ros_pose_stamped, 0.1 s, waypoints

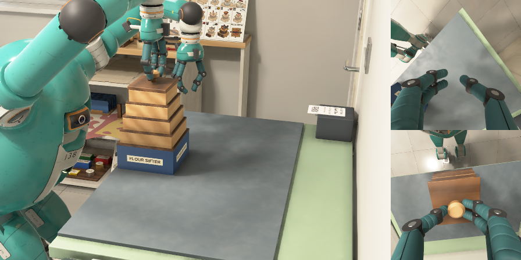R 374 6 266, 0 2 -100, 7 100 2, 24, tips 0 -21 145, 12 20 146, -12 19 146. L 394 307 133, 0 0 -100, 72 70 0, 21, tips 0 16 146, 12 -23 146, -12 -22 146. Base. Camera 832 -1354 688, -23 90 -38, 97 25 1
right_pose: {position: {x: 0.3738, y: 0.0058, z: 0.2656}, orientation: {x: 0.034, y: 0.999, z: 0.008, w: 0.002}}
right_gripper: {position: 0.0236}
right_thumb: {thumb_x: 0.0000, thumb_y: -0.0214, thumb_z: 0.1451}
right_index: {index_x: 0.0115, index_y: 0.0195, index_z: 0.1462}
right_middle: {middle_x: -0.0115, middle_y: 0.0189, middle_z: 0.1461}
left_pose: {position: {x: 0.3937, y: 0.3072, z: 0.1329}, orientation: {x: 0.390, y: 0.921, z: -0.003, w: 0.000}}
left_gripper: {position: 0.0214}
left_thumb: {thumb_x: 0.0000, thumb_y: 0.0158, thumb_z: 0.1458}
left_index: {index_x: 0.0115, index_y: -0.0229, index_z: 0.1457}
left_middle: {middle_x: -0.0115, middle_y: -0.0224, middle_z: 0.1463}
base: {forward: 0.0000, left: 0.0000, turn_left: 0.000}

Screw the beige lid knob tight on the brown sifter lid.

right_pose: {position: {x: 0.3736, y: 0.0060, z: 0.2646}, orientation: {x: 0.446, y: 0.895, z: 0.006, w: 0.004}}
right_gripper: {position: 0.0093}
right_thumb: {thumb_x: 0.0000, thumb_y: -0.0099, thumb_z: 0.1415}
right_index: {index_x: 0.0115, index_y: 0.0106, index_z: 0.1435}
right_middle: {middle_x: -0.0115, middle_y: 0.0116, middle_z: 0.1436}
left_pose: {position: {x: 0.3939, y: 0.3068, z: 0.1325}, orientation: {x: 0.390, y: 0.921, z: -0.003, w: 0.000}}
left_gripper: {position: 0.0208}
left_thumb: {thumb_x: 0.0000, thumb_y: 0.0151, thumb_z: 0.1452}
left_index: {index_x: 0.0115, index_y: -0.0226, index_z: 0.1456}
left_middle: {middle_x: -0.0115, middle_y: -0.0220, middle_z: 0.1462}
base: {forward: -0.0001, left: 0.0000, turn_left: 0.001}
